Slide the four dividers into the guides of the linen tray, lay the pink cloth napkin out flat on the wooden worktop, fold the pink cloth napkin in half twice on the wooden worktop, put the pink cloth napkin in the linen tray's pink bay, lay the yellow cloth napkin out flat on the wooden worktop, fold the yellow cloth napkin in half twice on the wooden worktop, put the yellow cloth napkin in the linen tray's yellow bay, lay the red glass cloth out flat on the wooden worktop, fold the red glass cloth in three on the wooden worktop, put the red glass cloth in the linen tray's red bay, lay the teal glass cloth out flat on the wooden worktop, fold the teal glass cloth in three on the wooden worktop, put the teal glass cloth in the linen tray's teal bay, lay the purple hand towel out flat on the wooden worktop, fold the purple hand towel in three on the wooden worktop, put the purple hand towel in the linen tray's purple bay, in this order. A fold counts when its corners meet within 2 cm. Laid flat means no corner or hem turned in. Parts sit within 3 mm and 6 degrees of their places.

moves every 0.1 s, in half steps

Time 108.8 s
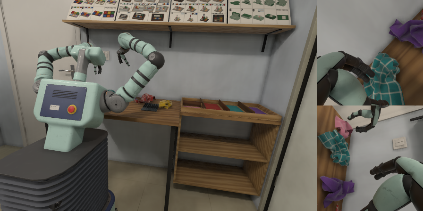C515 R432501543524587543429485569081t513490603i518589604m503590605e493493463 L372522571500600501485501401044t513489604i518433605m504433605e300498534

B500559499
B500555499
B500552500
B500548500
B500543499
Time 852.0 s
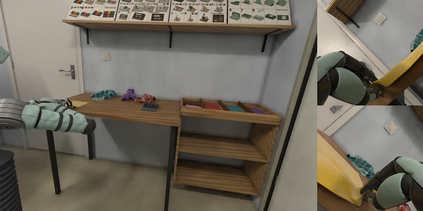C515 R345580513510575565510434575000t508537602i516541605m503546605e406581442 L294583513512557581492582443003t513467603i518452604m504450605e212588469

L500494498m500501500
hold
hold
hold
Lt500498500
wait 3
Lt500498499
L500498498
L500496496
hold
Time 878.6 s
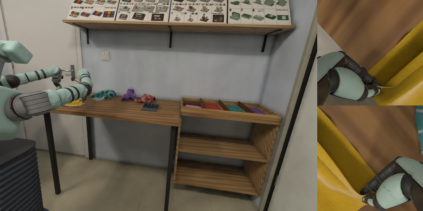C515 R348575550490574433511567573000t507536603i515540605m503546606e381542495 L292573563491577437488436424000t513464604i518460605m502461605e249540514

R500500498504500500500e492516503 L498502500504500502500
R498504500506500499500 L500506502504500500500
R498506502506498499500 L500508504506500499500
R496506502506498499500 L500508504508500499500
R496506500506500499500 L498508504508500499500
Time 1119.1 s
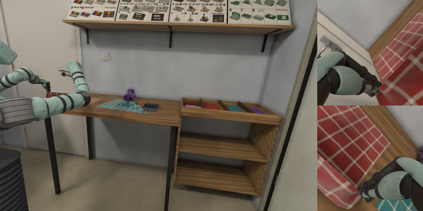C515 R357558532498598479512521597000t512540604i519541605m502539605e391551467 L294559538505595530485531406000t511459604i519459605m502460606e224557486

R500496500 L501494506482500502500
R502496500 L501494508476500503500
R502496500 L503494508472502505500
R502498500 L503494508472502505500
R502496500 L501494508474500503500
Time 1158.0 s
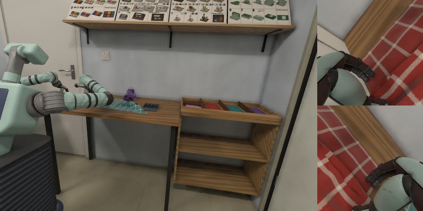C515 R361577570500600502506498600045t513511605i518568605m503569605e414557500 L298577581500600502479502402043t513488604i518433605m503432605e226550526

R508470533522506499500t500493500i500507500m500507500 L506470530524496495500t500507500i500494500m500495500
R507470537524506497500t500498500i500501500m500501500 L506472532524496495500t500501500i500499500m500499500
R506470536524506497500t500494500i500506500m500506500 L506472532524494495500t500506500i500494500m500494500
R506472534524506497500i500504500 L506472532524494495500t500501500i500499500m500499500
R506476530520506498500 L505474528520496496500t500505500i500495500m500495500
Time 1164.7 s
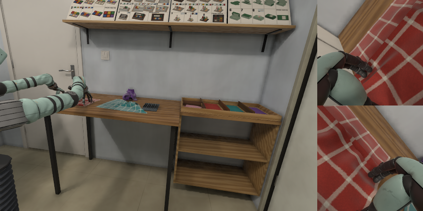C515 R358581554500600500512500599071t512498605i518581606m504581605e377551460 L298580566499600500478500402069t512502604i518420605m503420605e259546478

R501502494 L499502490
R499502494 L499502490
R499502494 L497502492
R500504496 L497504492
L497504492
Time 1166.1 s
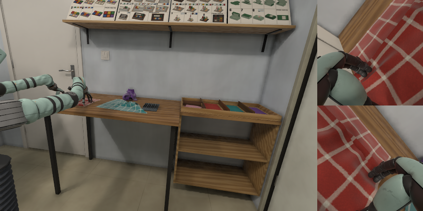C515 R358581553500600500512500599071t513498605i518581605m503582605e377552460 L298581566499600501478501402070t513502604i517419605m504419605e258547478

Rm500498501
Li501500500m500500501
R500504496500502500500 L497506492500498498500
Rt501497499i500501500m500500501 L497506492502496498500t501502500i500498500m500497501
R502504496 L497506490502498498500t501503500i500498500
R501504494t501496499i500503500m500502500 L497506490t501505500i500498500m500496500
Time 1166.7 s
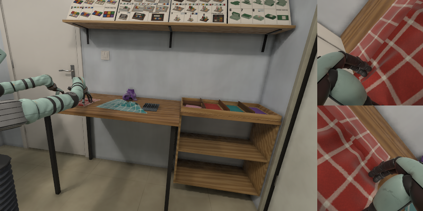C515 R358581553500600501513499599074t513496604i518582605m504582606e377552460 L298581565501600503480503402072t512502605i518417605m504417606e254549478

Rt500496500 L497506492t501506499i500498500m500496499
R501506494 L497506492498500500500t501508498i500497500m500495499
R501504492t500496500i500501501m499503500 L497506490t501509497i500497499m500494499
Ri500502500m499504500
R499504494t500496499m499505500 L499506492t501508497i500498499m500494500
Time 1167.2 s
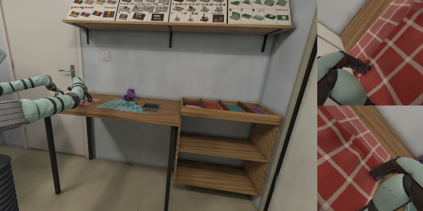C515 R358581552500600501513499599081t513492604i518586605m504585605e379553459 L298581564501600502480502402080t513509603i518415605m504412605e252549478

R501504494498502500500 L499504490i500496499
R501504494m499504500
Rm499504500 Lt500502499i500495498m499496500
Rt500497499 Lt500501500i500498499
Lt500499501
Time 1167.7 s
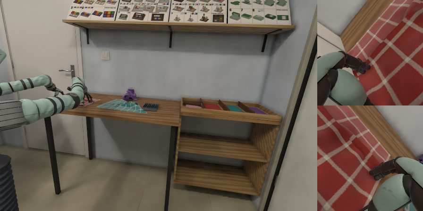C515 R358581552500600501514499599081t513492604i518587605m504587605e379553459 L298581563501600503480503402080t514511602i518413605m503410605e251550478

Lt500498501m500497500
R500504496 L497504494t500497500
R499504488 L496504486t500497500m500498499
R500502482t500497498 L495504478t500497500
R499502478 L497502474t499497501m500501500
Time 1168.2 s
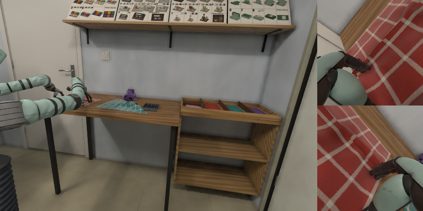C515 R358581550500600501514499599081t513492603i518587605m503590605e381554458 L297581560501600502480502402080t514507603i517414605m503407605e247551479

R497502476m499500500 L497502474t499497501
R499500476 L497502474t499497501i500496499m500502501
R499500478t500501500m500497500 L497502474i500495498m500503500
R497500478t500502502m500496501 L497502474i500497499m500503500
R497500478m501495501 L497502474t501502499
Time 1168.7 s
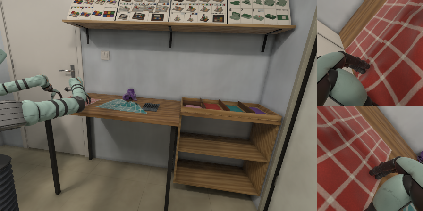C515 R357581544500600501514499599081t513491603i518587605m503590605e387557456 L297581554501600502480502402080t513502604i518410604m503410605e240553478

R497502478m501495501 L497502474i500501501
R497502478 L497502474
R497502478m500495500 L497500474t500502499
R498502480 L497500476
R500502480m500496501 L497502476m500501501
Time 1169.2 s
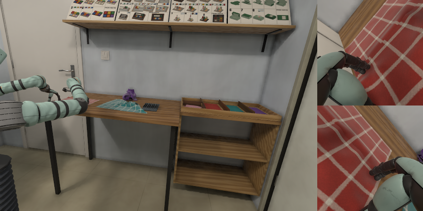C515 R356581539500600501514499599081t513492604i518587605m503587605e391558455 L296581548501600503480503402080t513504603i518411604m503410605e235554478

R499502478 L497500476
R497500478 L497500474m500502501
R498502480 L497502478
L499502488
Lm500503500
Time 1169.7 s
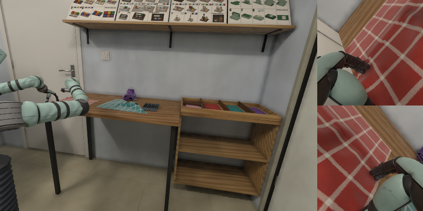C515 R356581535500600501514499599081t513492604i518587605m504587605e394559453 L296581544501600503480503402080t513505603i518411604m503410605e231555477

R500502498 Lt501501500m500504500
hold
Rm500498501
hold
hold
Lm501503501
Rm499498500
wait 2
Rm500499500 Lm500503501
hold
Lt500501500
Rt500500499 Lm500503501
hold
Lt499500500
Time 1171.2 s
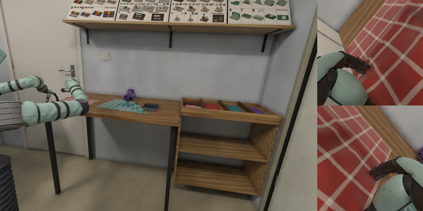C515 R356581535500600501514499599081t513492603i518587605m503587605e394559453 L296581544501600503480503402080t514506603i518411604m503411605e231555477

R500500498t500501500
Rt500500501
Rm500499501
Lm501503501
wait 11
R500502496 L500500496
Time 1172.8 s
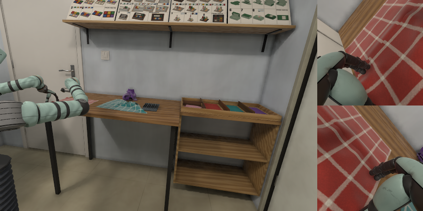C515 R356581535500600501514499599081t513492604i518587605m503587605e394559453 L296581544501600503480503402080t513506603i518411604m503411605e231555477

R499500490 L499500488
R498500482m500498500 L500500482
R497500476 L500500480m500503500
R499500476 L497500478m500503500
R499500478 L497500478
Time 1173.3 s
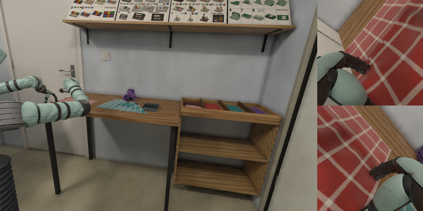C515 R356581531500600501514499599081t513492604i518587605m503587605e397560451 L295581540501600503480503402080t513505603i518411604m504412605e228555476

R497500476t501500500 L498500480
R497500476 L498500480
R498500480 L498500482
R499500488 L499500488
R499500494 Lm499501500
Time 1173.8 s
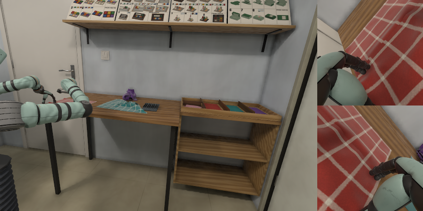C515 R355581527500600501514499599081t513492604i518587605m504587605e400560450 L295581536501600503480503402080t513505603i518411604m504412605e226555476

hold
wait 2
R500498498t499500499m499497500 L500498498t501500500m500501501
hold
L500496498
R500496498t500499500m500499501 Lt500503501
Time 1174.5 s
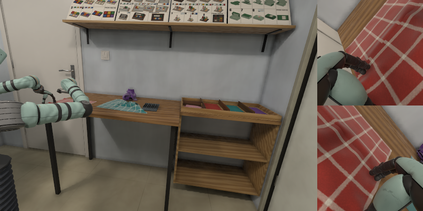C515 R355581526500600500514500599081t512492603i518587605m503586605e400560450 L295581536501600502480503402080t514506603i518411604m503411606e226555476

R500494498 Lt499504501
Rt500500501 L500496498t499504500
R500494498 L500492498
R500490496 L500490498m499500500
R500486496m500501500 L500486498m500499500
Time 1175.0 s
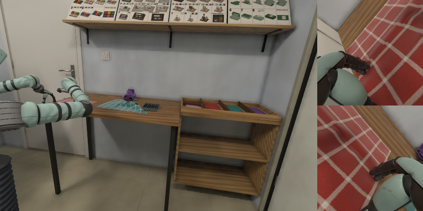C515 R355580526500600500514500599081t512491604i518587605m503586606e400560450 L295580536501600502480502402080t513510603i518411604m503412606e226555476

R500482498 L500482496
R500482498 L500482496
R500484498 L500484498
hold
R498494498 L500494498
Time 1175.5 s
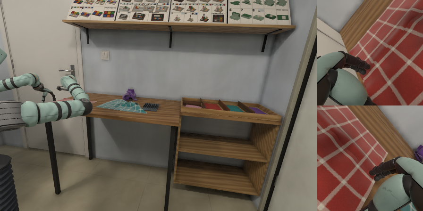C515 R355577526500600500514500599081t512492604i518587605m503587606e399558450 L295577536501600502480502402080t513510603i518411604m503411606e226553476

hold
hold
hold
hold
R500498498
R500498500
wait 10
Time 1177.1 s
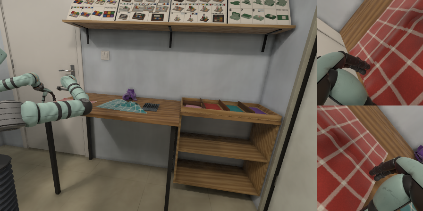C515 R355577527500600500514500599081t512492604i518587605m503587606e399558451 L295577536501600502480502402080t513510603i518411604m503411606e226553476

R501492488506500499500t500501500i500499500 L495494491506498499500t500499501i500501501m500501500
R501488478514500498500t500503501i500497501m500499500 L492490481514496498500t500496501i500504501m500502499
R503486471522500497500t500505501i500496501m501500500 L489486473520496498500t500494502m500500499
R502486468526500497500t500510502i500493502m500498500 L486486469524494497500t500488502i500505501m500501500
R502488464528500497500t500502500i500498500m500496500 L488488465528494495500t500496500i500500499m500504500
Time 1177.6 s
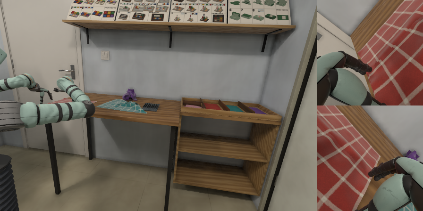C515 R356574522502599516514484598074t513497605i518582606m503586606e405560446 L292575531502599517484517403075t513504605i517419607m503412605e220553474

R499492460530500494500t500503501i500499500m500499500 L490490463528496495500t500498499m500505500
R497496458530500494500t500498499i500502499m500499500 L491494461528498497500m500505500
R495500458528500497500t500501499i500498499m500496499 L493500459528498497500t500499500m500505500
R495504460528500497500 L493504461530500496500
R495506462530502494500t500501500m500496500 L494508464530500496500m500503500
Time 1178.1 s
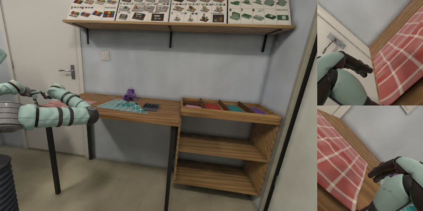C515 R355574512506590543512457589068t513499605i518579605m503581605e413566438 L290574522506590544487544411068t513501605i517421607m503420605e211558470

R494512470530502494500t500505500i500497500 L496514470528500495500t500495500i500495499m500501500
R496520480528500497500t500501500i500499500 L499520478528500495500t500499500i501494498
R496526486528500497500 L500526486530500496500i501498499
R497528490528500495500i500501500 L499530490530500496500i500500499e495534489
R497530494524500495500 L499530492522500497500i500499499
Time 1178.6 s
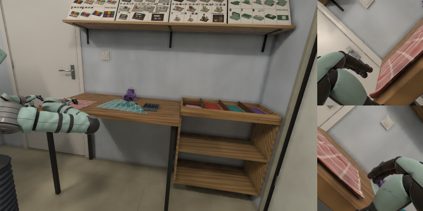C515 R354580508510575566511434574065t513501605i518578605m503579605e415576432 L290580517510574567490567427066t513499605i518420607m503421605e208568466

R500528496516500498500 L499526494514500498500i500497498
R500524498e501508492 L500522498508500499500
R498520498502500500500 L500520498t500498500i500494498m500501500
R500516500 L500514498t500490501i500499500m500504500
R500512500 L500512500t500501500i500497498m500501500
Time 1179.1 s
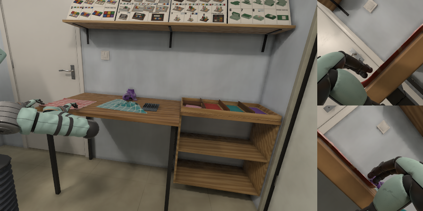C515 R354587508511570571510428569065t513501605i518578605m503579605e415580429 L290586517510569572490572432063t513497605i517420607m504422605e207573464

R500504500 L500506500i500498498m500499500
Li500497498
Li500497498
Li500497498
Li500497498
Lt500494500m500503500
Lt500486500i500502500m500505500
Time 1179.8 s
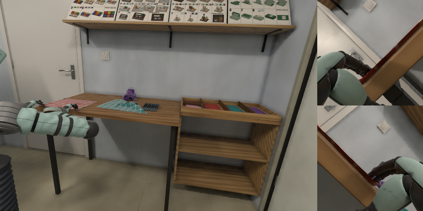C515 R354587508511570571510428569065t513501605i518578605m503579605e415580429 L290587517510569571490572431064t513499605i517421607m504422605e208573464

Lt501479499i500507501m500508500
Lt500506500i501495498m500497500
Lm500495500
Li501491497
Lt500506499i500494498
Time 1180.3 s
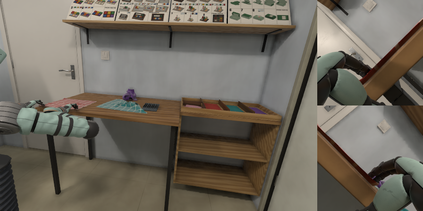C515 R354588508511570571510428569065t513501605i518578605m503579605e415580429 L290587517510569571490572431063t513498605i518422607m503422605e208573464

Li500496498
R500498498 Li500496498
L500498498t500494500i500497499m500503500
R500500498 Lt501485501i500503501m500506500
L500500498t501478499i500508501m500509499
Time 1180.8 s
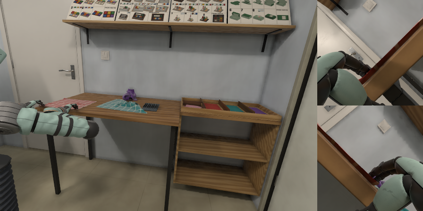C515 R354588508511570571510428569065t513501605i518578605m503579605e415580429 L290588517510569571490572431058t513494605i517422607m504424605e208573464

R500498498 Lt500506500i500500498m500497500
R500500498 L500500498i500497497m500495500
Li500496497m500494500
Lm500496500
R500498498 Li500499500m500499500
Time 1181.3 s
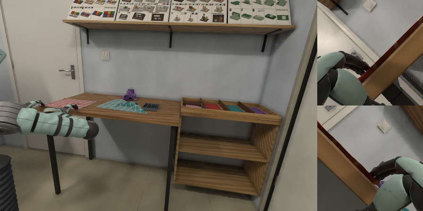C515 R354588508511570571510428569066t513501605i518579605m503579605e415581429 L290588517510569571490572431067t513500605i518421605m503420605e208573464

Lm500501500
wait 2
Rm500499500 L500498498i500501500
R499498494 L499498494
R499500488 L499498488
R498498484 L498500484
R498498484i499498501 L498500482
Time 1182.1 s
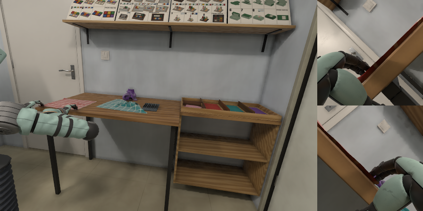C515 R354589506511570571510428569066t513501605i518580605m503579605e416581428 L289589515510569571490572432066t513500605i517421605m503421605e207574463

R498498484 L498500484
R496498484i499497501m500498500 L498500484
R496498484 L498498484
R498498484 L498498484i500501501m500502501
R498500486i500496500 L496500484
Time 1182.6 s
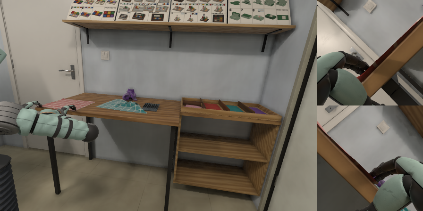C515 R353589502511570571510428569066t513501605i517580606m503579605e416583427 L289589511510569572490572432067t513500605i518420605m503420605e207576462

R496500486 L498498484
R497498488 L499498488m500504500
Ri501496500
Rm501498500 Li501502500
Li501503500m500504500
Lm500505500
hold
Rt500501500i500496500m500497500 Li500503500m500504500
R500498500t500503500m499498500 L500498500i500502500m500501500
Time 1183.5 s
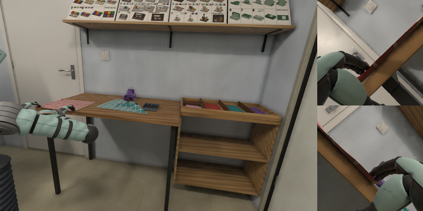C515 R353589500511570571510428569065t513501605i518578605m504578605e416584426 L288589509510569572490572432066t513500605i518421605m504420605e206577462

R500496502t500500499i500498500m499499500 L500496502t500495501i499504501m500502500
R500496504t500504500i500495500m500495500 L500494504500500500500t500498500i500505500m500504500
R501494506502500500500m500498500 L500492504t500496499i500505500m500506500
R501492506t500502500i500497500 L501492506t500493499
R501492506t500504500i500493501m500495500 L501492508502500500500t500492499i500505500m500506500
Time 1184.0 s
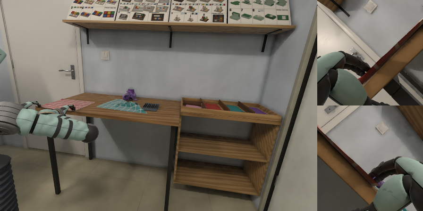C515 R353588501511569572510428568058t513505605i518575605m504576605e416584427 L289588511510569572490572432057t513495605i518426605m504425605e206577462

R500492504t500504500 L501490506t500496500i500505500m500505500
R500490504502498500500t500506500i500493500m500494500 L500490504t500496500i500506500m500506500
R500490504t500510500i500496500m500491500 L500490502t500496500i500505500m500505500
R500490504502500500500t500505500i500495500m500494500 L500492502502500500500t500494500i500506500m500506500
R500490502t500508500i500495500m500494500 L500492502t500494500i500505500m500510500
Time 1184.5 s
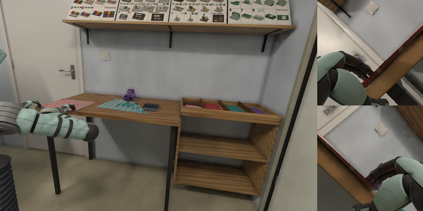C515 R353586503510568572509427568040t513514605i518567605m504565605e416582427 L289586512510568573490573433041t513487604i518434605m504433605e207576462

R500492502502500500500t500505500i500494500m500494500 L500492500502500500500i500506500m500506500
R500492502t500509500i500495500 L500492500t500492500i500505500m500505500
R500492502t500505500i500493500m500494500 L502492500502500500500t500495500i500506500m500506500
R500492500t500504500m500495500 L502492500t500494500i500505500
R500490500t500504500i500494500m500495500 L500492500i500505500m500506500
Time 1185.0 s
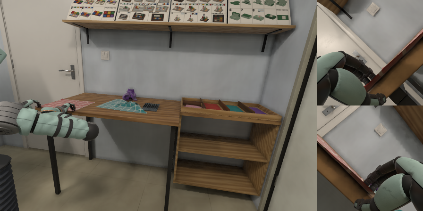C515 R354584504510568573509426567022t513522605i518557606m504557605e416582428 L289584513510567574490574434022t513478605i518443605m504443606e207575463

Rt499504500i500494500m500495500 L500492498t499496500i500505500m500506499
R500492498t499504500i500494500m500495500 L500492498t499496500i500505500m500506499
R498492498t500505500i500494500m500495500 L500492498t500496500i500505500m500506500
R498492498t500505500i500493500m500495500 L500490498t500495500i500505500m500505500
R500492498t500505500i500493500m500495500 L500490498t500495500i500506500m500505500
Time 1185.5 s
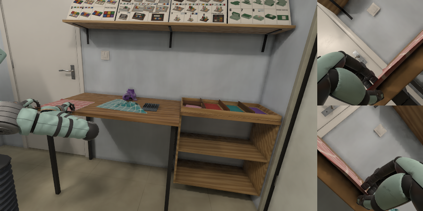C515 R353583504510568573509426567009t513528605i518549606m504550605e416581428 L289583513510567574490574434010t513473605i518450606m504450606e207575463

R502492496t500505500i500493500m500495500 L498492498t500495500i500506500m500506500
R500492496t500505500i500492499m500494500 L498492498t500495500i500506500m500506500
R500492498t500506500i500492498m500494500 L500492498t500495500i500506499m500506499
Rt500508499m500494499 Lt500494500i500507498m500507499
Rt500504499i499496499m500493499 Lt500492499m500507499
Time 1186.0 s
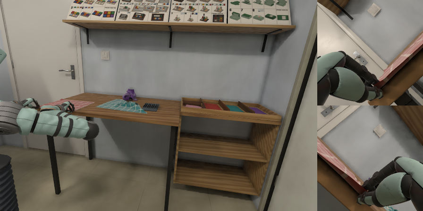C515 R354582504510568573509426567001t513530606i519543606m504544607e416581428 L289582513510567574490574434000t513470606i519457606m503456607e207574463

Rt501511497i498493497m500496498 Lt500492498i499504499m500503499
Rt501516495i498489496m500495497 Lt501486495i498508497m500506496
Rt502521493i498488495m500494496 Lt502481494i498511496m501507496
Lt502481493
hold
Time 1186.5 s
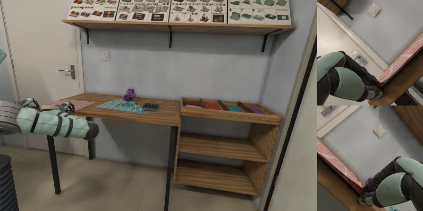C515 R354582504510568573509426567000t511530606i515543606m502543606e416581428 L289582513510567574490574434000t512469606i518458605m504456607e207574463

Li499510496
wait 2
R500494498 L500494498
R498490500 L502488500e503490506
R498484500500502500500 L502484500498500500500
R500482500e497490510 L502482500
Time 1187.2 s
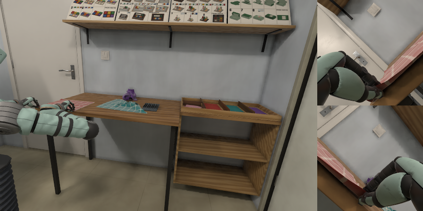C515 R354580504511568573510426567000t510530606i514543605m502543606e415581429 L289580513510568573490574433000t512469606i518458605m504456607e207573464

R498478502496500500500 L502480502496500500500
R498474504492500501500 L503476506492500501500
R501472506488500501500 L501470508488500501500
R501470510484500502500 L501468508484500502500
R501468512482500502500 L501468510480500502500
